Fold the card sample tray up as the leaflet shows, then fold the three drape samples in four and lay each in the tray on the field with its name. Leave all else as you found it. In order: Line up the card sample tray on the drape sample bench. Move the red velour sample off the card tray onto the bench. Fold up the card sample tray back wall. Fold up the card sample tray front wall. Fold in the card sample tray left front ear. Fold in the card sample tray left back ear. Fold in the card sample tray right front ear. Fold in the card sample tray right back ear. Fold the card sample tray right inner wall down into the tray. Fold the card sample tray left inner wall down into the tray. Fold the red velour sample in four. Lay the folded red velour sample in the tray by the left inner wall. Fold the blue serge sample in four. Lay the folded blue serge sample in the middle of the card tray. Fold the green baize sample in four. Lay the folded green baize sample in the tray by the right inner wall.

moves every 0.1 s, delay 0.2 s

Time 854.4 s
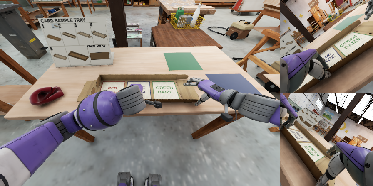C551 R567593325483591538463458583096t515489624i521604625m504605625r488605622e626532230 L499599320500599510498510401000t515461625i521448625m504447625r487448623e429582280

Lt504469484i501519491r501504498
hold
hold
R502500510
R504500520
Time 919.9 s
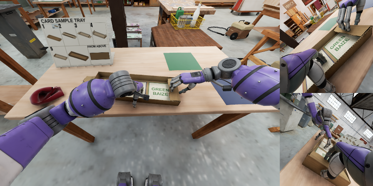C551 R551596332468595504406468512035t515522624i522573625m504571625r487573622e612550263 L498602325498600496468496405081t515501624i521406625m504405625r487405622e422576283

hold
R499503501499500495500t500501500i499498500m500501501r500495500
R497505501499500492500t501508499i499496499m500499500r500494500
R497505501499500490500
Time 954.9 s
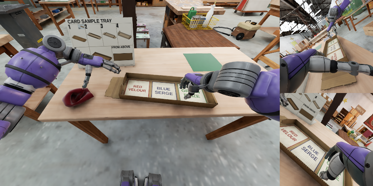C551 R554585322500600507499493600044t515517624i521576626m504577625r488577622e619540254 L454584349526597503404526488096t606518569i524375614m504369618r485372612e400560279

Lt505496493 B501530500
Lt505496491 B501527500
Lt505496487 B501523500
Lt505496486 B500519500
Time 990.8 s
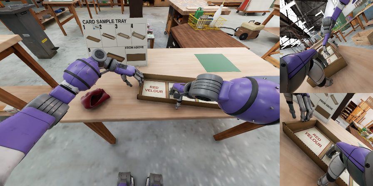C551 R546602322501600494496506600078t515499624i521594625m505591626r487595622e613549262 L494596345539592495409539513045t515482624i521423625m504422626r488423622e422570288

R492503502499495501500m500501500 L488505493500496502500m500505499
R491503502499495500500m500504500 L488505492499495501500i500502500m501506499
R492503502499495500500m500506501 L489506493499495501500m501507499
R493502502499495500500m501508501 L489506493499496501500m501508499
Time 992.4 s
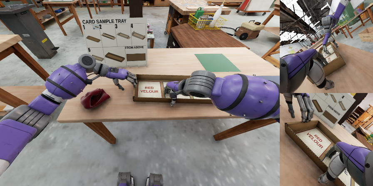C551 R540602324501600494483506598065t515509625i520587626m504591625r487590622e610550266 L484596340538593500407538500064t515492624i521413626m505414625r488413622e411571279

R497499502499499500500t499484500i501510500 L498481500500499500500i500503500m499498500
R498493502t499484500i501511500m500503501 L498482500499496501500m499498501
R499486501t500494500 L497486501499493502500m499498501
R499483500t500499500i500499500m500501500 L496489501498489503500i500501500
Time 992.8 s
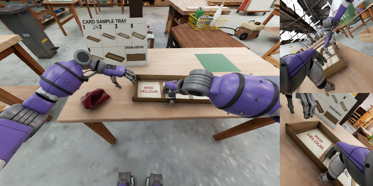C551 R539602325502600494481507598067t515507624i521589625m504588625r487590622e609550267 L483591340537593501407537498070t515496624i521409625m505412625r488410622e409570279

R500482499 L495491502498486504500
R500482500e502489503 L494493502497484504500
R500483500 L494493502498484504500
R500483500 L494494502498484504500
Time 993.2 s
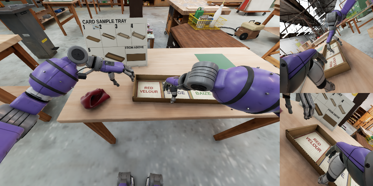C551 R538595325501600494481507598071t515504624i521590625m504590625r487590622e609548268 L481586340532595504407532482070t515496624i521410625m504411625r488410622e405567278

R500483501500499500500 L495494502498484504500
R498485506501497500500 L495494503497484504500
R496488511503494501500 L494494503497485504500
R495489515504493502500 L493493504498485504500
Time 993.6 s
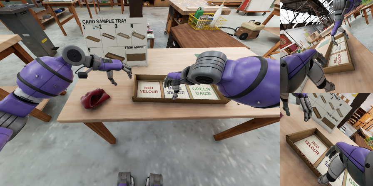C551 R538587326502600494479506598071t515504624i521590625m504590625r487590622e610544269 L478583342524597508413525457070t515496624i521410625m504411625r488410622e400563275

R495489515504492502500 L493493504498484504500
R495489516504492501500 L493493503498484505500
R495489515504492501500 L493494503497484505500e498492503
R495489516504493502500 L493494503497484504500e499492504
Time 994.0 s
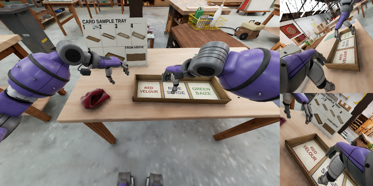C551 R536582333500600500468500595071t515504624i521590625m504590625r487590622e609543271 L475580343516598509424518438070t515496624i521410625m504411625r488410622e398561275

R496490516505493502500 L494493503498484504500
R495490515505492502500 L494494502498484505500
R495490514504493502500 L495494502498486504500
R496494510502496501500 L497496502498491502500
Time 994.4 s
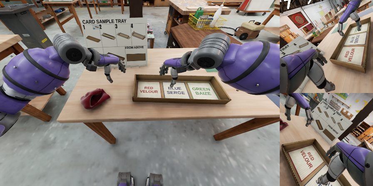C551 R534579339498600505460494591071t515504624i521590625m504590625r487590622e608542272 L472578344509599509438512423070t515496624i521411625m504411625r488410622e398559277

R498498504501498500500
hold
hold
hold
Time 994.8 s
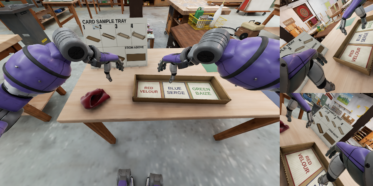C551 R533576342496600508454491589071t515504624i521590625m504590625r487590622e607541273 L471577345505600507446509416070t515496624i521411625m504411625r488410622e399558279

hold
B500501500
B500505501
B499510501
B499516502
B499521503
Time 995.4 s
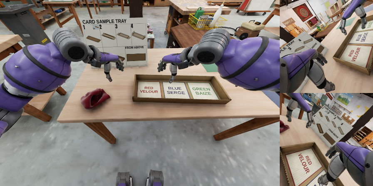C551 R533577342496600508454491589071t515504624i521590625m504590625r487590622e607542273 L471577345505600507446509416070t515496624i521411625m504411625r488410622e399558279

B499526504
B498530504
B498533505
L499500499 B498536505
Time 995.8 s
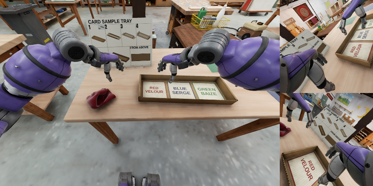C551 R533577342496600508454491589071t515504624i521590625m504590625r487590622e605542273 L471577345505600507446509416070t515496624i521411625m504411625r488410622e398558278

B498538505
B498539505
B497538506
B497537506
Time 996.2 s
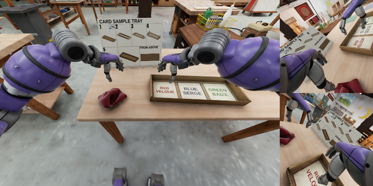C551 R533577342496600508454491589071t515504624i521590625m504590625r487590622e605542274 L471577345505600507446509416070t515496624i521411625m504411625r488410622e397558278

B498535505
B499533504
B499530504
B498526504
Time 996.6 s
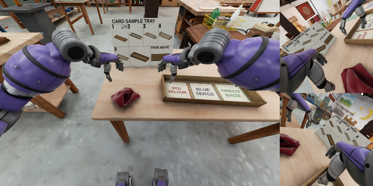C551 R533576342496600508454491589071t515504624i521590625m504590625r487590622e605542274 L471577345505600507446509416070t515496624i521411625m504411625r488410622e398558279

B498521503
B499516502
B500511501
hold
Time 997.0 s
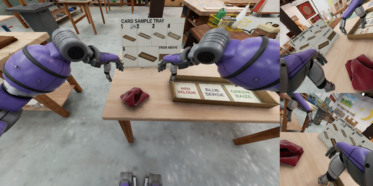C551 R533576342496600508454491589071t515504624i521590625m504590625r487590622e607542274 L471577345505600507446509416070t515496624i521411625m504411625r488410622e399558279

hold
hold
hold
hold
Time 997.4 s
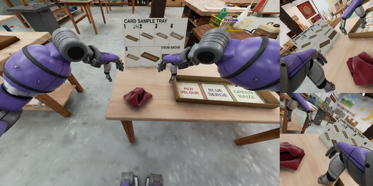C551 R533577342496600508454491589071t515504624i521590625m504590625r487590622e607542273 L471577345505600507446509416070t515496624i521411625m504411625r488410622e399558279

R488508493499497499500t500501500i500499500m500499500r500499500
R477516486498493498500t500507500i500493500m500493500r500494500
R470521481497491498500t500512500i500488500m500488500r500488500
R470520481497491498500t500504500i500498500m500499500r500494500
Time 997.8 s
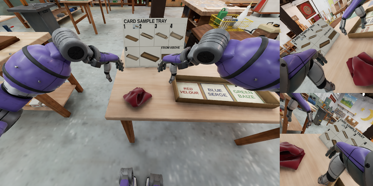C551 R532577341497600507453492588071t515504624i521589625m504590625r487590622e607542274 L471577345505600507446509416070t515496624i521411625m504411625r488410622e399558279

R471519482497492498500t501514499i500493500m500497500r500495500
R472520483497492498500t500502500i500496500m500496500r500497500
R477521487497493499500t500502500m500495500
R483522490498495499500t500503500i500497500m500498500
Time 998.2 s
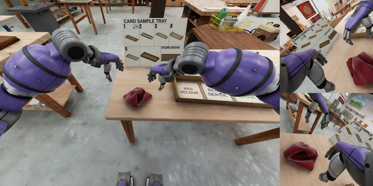C551 R518587332499600502441498581049t515517624i521580626m504582626r487580622e599548279 L471577345505600507446509416070t515496624i521411625m504411625r488410622e399558279

R491521494t500499500i499500500m500499500
R495522496t500499500i500501500e497508499
R497521498i500501500
R498519499
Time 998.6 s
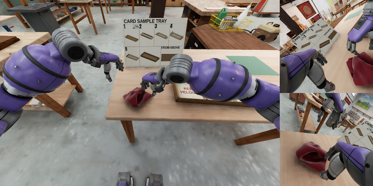C551 R512594329501600500437501578044t515518624i521576625m504579626r488578622e597551280 L471577345505600507446509416070t515496624i521411625m504411625r488410622e399558279

R499513499
hold
R500500500
hold
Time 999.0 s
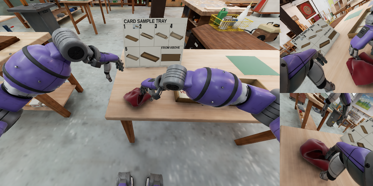C551 R511602328501600500437500577046t515516624i521577625m504578626r488578622e596555280 L471577345505600507446509416070t515496624i521411625m504411625r488410622e399558279

hold
Rt500504500i500496500m500496500r500496500
Rt500505500i500495500m500495500r500495500
Rt500505500i500495500m500495500r500494500
Rt500504500i500495500m500494500r500494500
Rt500504500i500495500m500494500r500494500
Rt500504500i500495500m500494500r500494500
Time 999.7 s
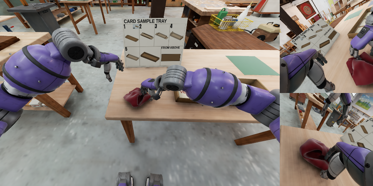C551 R511602328501600500437500578037t515521624i521573625m504573626r488573622e596555280 L471577345505600507446509416070t515496624i521411625m504411625r488410622e399558279

Rt500504500i500495500m500494500r500494500
Rt500504500i500494500m500494500r500494500
R500501500t500504500i500494500m500494500r500494500
Rt500505500i500494500m500494500r500494500
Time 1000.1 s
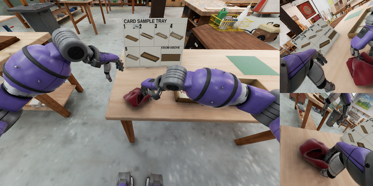C551 R511602328501600500437500578024t515526624i521565626m504565626r488564622e596555280 L471577345505600507446509416070t515496624i521411625m504411625r488410622e399558279

R501501500t500505500i500494500m500494500r500494500
R501501499t500505500i500494500m500494500r500494500
Rt500505500i500494500m500494500r500494500
Rt500505500i500494500m500494500r500494499
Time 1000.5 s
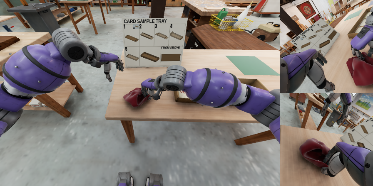C551 R511602328501600500437500578011t515531624i521558626m504557626r487557622e596555279 L471577345505600507446509416070t515496624i521411625m504411625r488410622e399558279

Rt500506500i500494499m500494499r500494499
R501501500t500506499i500493498m500493499r500495500
Rt500506499
Rt500504499i500497499m501498499
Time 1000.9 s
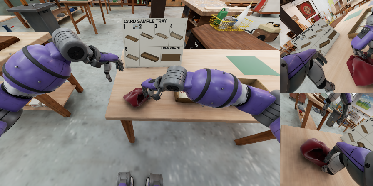C551 R511603328501600500437500578000t515536625i521551626m504551626r487549621e596555279 L471577345505600507446509416070t515496624i521411625m504411625r488410622e399558279

Rt501517495i499491497m501495497
Rt503529488i498484493m501491495
Rt504535483i497480490m501489493
R500499500t504535483i498479490m501488493
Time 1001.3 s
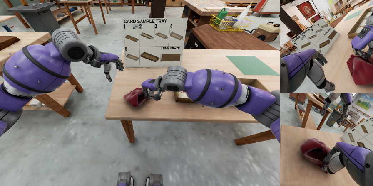C551 R512603328501600500437500578000t516536625i522551626m504550626r487547622e596555279 L471577345505600507446509416070t515496624i521411625m504411625r488410622e399558279

R500491500
R500480500m500488494
R500473500
R500472500
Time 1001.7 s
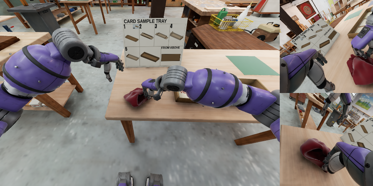C551 R512600328501600500437500578000t517537625i521551626m509550626r487547622e596553280 L471577345505600507446509416070t515496624i521411625m504411625r488410622e399558279

R500469499501499502500
R500467498503498504500
R499465499506497507500e511486496
R499464501508495509500
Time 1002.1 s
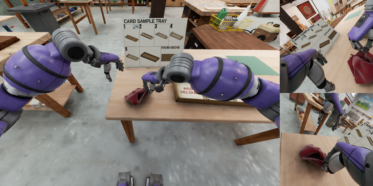C551 R512588328499600501436498577000t516537625i521551626m508550626r487547622e598548280 L471577345505600507446509416070t515496624i521411625m504411625r488410622e399558279

R500464502509494510500
R500463503509494511500
R500462503510495512500
R500463502510495512500
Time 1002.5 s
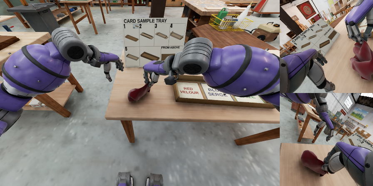C551 R511573328486598513432481571000t516537625i521551626m508549626r487547622e604544277 L471576345505600507446509416070t515496624i521411625m504411625r488410622e399558279

R500464501510494511500
R500464502509494511500
R500464503509494511500e509493490
R499465503509494512500e508493492
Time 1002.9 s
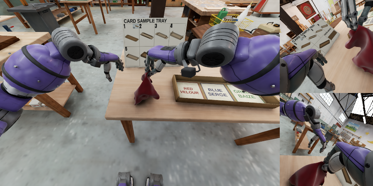C551 R510557330469592524432461562000t516537625i521551626m508549626r487547622e608542272 L471577345505600507446509416070t515496624i521411625m504411625r488410622e399558279

R499465502510495512500
R498465501510495511500
R499463502510494511500
R500465503509494511500
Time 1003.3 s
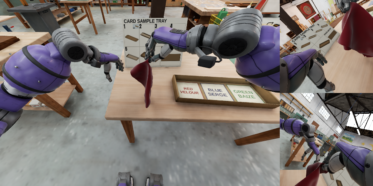C551 R509544331455583532435445551000t516537625i521551626m508549626r487547622e610540270 L471577345505600507446509416070t515496624i521411625m504411625r488410622e399558279

R501475503507496508500
hold
hold
hold
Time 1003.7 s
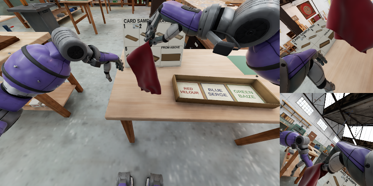C551 R509529332441571539440430538000t516537625i521551626m508549626r487547622e611539269 L471576345505600507446509416070t515496624i521411625m504411625r488410622e399558279

hold
hold
hold
hold
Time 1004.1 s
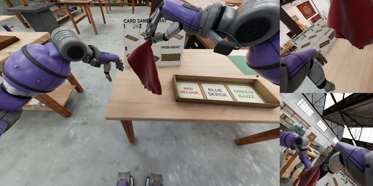C551 R509529332441571539440430538000t516537625i521551626m508549626r487547622e611539269 L471576345505600507446509416070t515496624i521411625m504411625r488410622e399558279

hold
hold
hold
hold
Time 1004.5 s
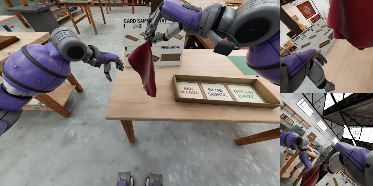C551 R509529332441571538440430538000t516537625i521551626m508549626r487547622e611539269 L471576345505600507446509416070t515496624i521411625m504411625r488410622e399558279

hold
hold
hold
hold
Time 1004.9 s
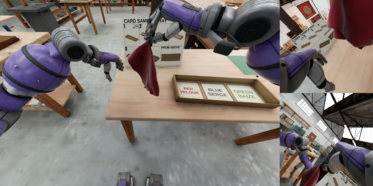C551 R509529332441571538440430538000t516537625i521551626m508549626r487547622e611539269 L471576345505600507446509416070t515496624i521411625m504411625r488410622e399558279

hold
hold
hold
hold
